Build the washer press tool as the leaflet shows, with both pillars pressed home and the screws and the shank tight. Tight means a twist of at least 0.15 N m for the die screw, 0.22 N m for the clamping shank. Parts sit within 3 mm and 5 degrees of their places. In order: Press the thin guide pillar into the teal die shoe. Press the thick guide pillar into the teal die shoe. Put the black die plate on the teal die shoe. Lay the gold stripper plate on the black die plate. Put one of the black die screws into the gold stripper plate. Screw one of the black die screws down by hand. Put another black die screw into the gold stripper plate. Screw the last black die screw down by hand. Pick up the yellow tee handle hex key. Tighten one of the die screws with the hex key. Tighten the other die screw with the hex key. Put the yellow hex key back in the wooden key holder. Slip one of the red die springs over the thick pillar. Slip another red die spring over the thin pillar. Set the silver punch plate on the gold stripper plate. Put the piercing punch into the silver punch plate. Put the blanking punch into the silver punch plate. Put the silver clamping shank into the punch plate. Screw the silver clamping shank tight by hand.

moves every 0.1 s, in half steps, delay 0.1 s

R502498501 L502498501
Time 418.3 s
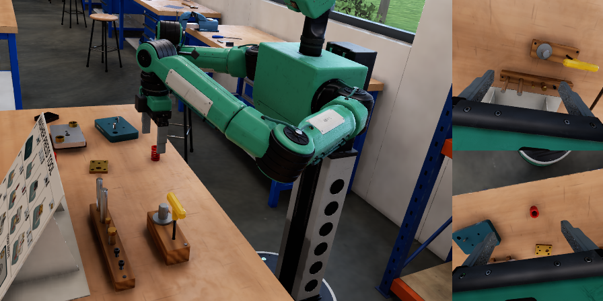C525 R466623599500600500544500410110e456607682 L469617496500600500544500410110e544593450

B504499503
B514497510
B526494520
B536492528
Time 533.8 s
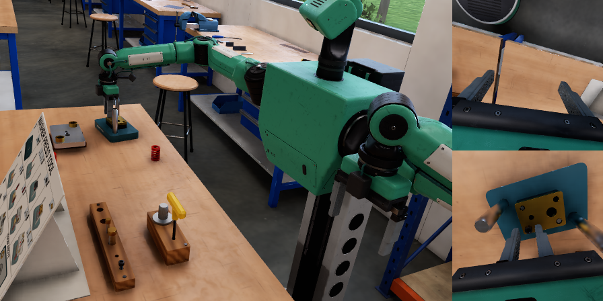C525 R407661644500600500551500414026e496595670 L572609406500600500550500413110e654594386

R510422469500480500500
R514426449500464498503
R519444425500450500500
R525462408500440500500
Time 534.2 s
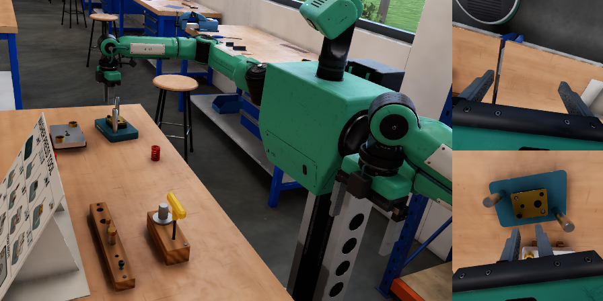C525 R409644633500600500571500430029e495595669 L572609406500600500550500413110e654594386

R527478398500434500500
R530490390500428498500
R532498386500426498500
R532504386498428500500
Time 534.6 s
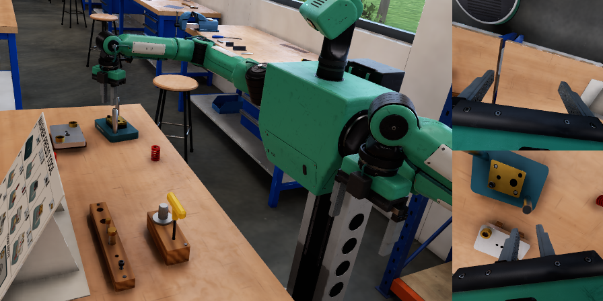C525 R416641609500600501597500477029e489598665 L572609406500600500550500413110e654594386

R534506388498430500500
R536506390500428500500
R536506392500428500500e451518458
R534506394498428500500
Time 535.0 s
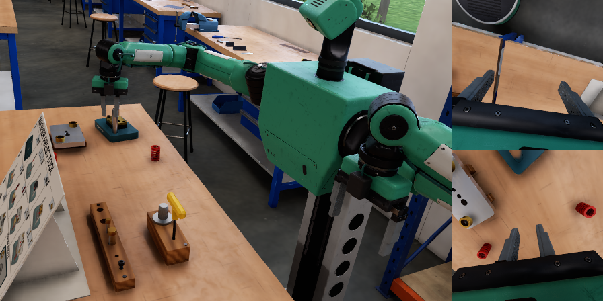C525 R423643584500600501595500531029e479602657 L572609406500600500550500413110e654594386

R534506392498428500500
R534508390500428498500
R530508386500428498500
R528508382498428500500
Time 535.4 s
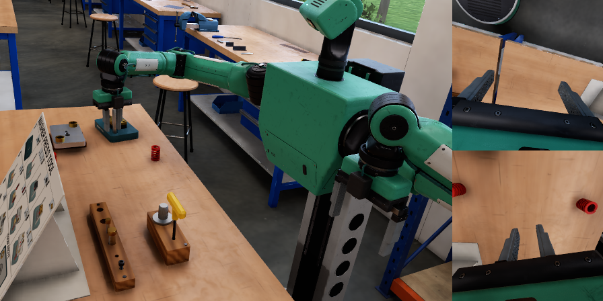C525 R429644563500600500569499572029e466608643 L572609406500600500550500413110e654594386

R532504386498428500500e446518414
R536500394500428500500e452512414
R534502394500428502500e454512411
R534508394498428500500
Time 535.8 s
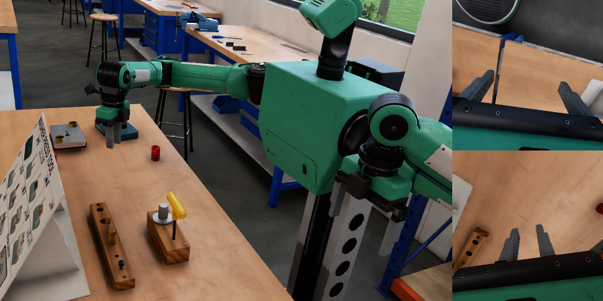C525 R436646538500600501520499598029e455612623 L572609406500600500550500413110e654594386

R532506390498428500500e463496401
R528502388498428500500e467482397
R528500392500428500500e473490396
R525502396500428500500e481500396
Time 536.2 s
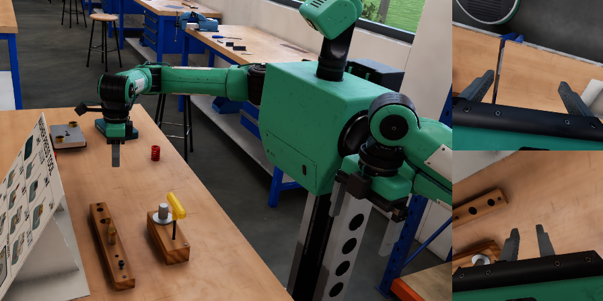C525 R443647510501600501458499591029e448610601 L573609405500600500550500413110e654594386

R523502395498428500500e487500397
R524502393498428500500
R528500394498428500500
R530498394498428502500
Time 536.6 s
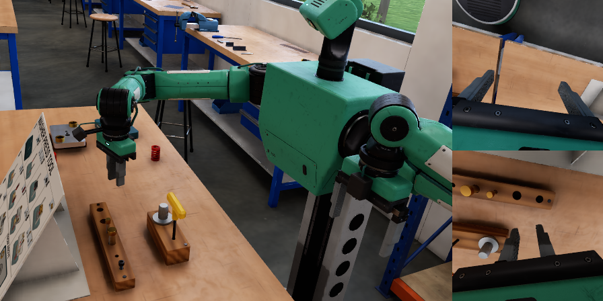C525 R448648489501600501421500561029e447609577 L573609405500600500550500413110e654594386

R530502392498428502500
R530504392498428500500
R532508392498428500500
R534514394498432500500
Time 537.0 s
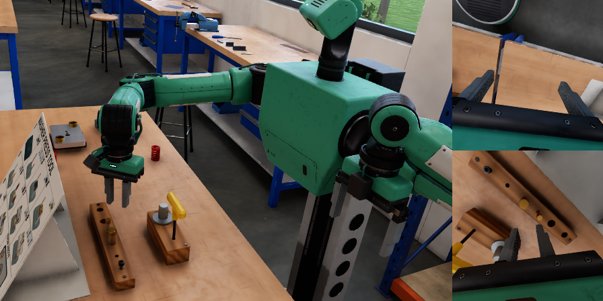C525 R455649464500600501400500510029e451607553 L573609405500600500550500413110e654594386

R533524404498438500500
R526530418498444500500
R516540443498460502500
R508544469498476502500
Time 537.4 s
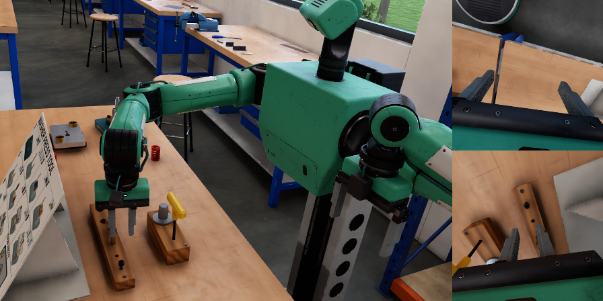C525 R461655444500600501406501465029e458608536 L573609405500600500550500413110e654594386

R503538490498490500500
R500524500
R498512502
hold
